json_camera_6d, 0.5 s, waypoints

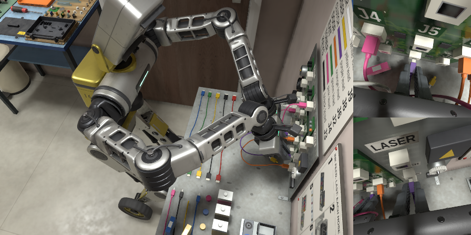R 327 110 866, 62 57 54, -26 79 -55, 10. L 362 49 988, 60 58 56, -26 79 -55, 10. Base. Camera 939, -8 -58 -81
{"right": {"position": [0.327, 0.110, 0.866], "rotation": [0.745, -0.201, -0.637, -0.257, 0.794, -0.551], "gripper": 0.010}, "left": {"position": [0.362, 0.049, 0.988], "rotation": [0.759, -0.182, -0.625, -0.261, 0.795, -0.548], "gripper": 0.010}, "base": [0.000, 0.000, 0.000]}

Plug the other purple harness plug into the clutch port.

{"right": {"position": [0.342, 0.112, 0.863], "rotation": [0.744, -0.201, -0.638, -0.257, 0.794, -0.550], "gripper": 0.000}, "left": {"position": [0.376, 0.051, 0.984], "rotation": [0.757, -0.186, -0.626, -0.260, 0.794, -0.550], "gripper": 0.000}, "base": [0.000, 0.000, 0.000]}
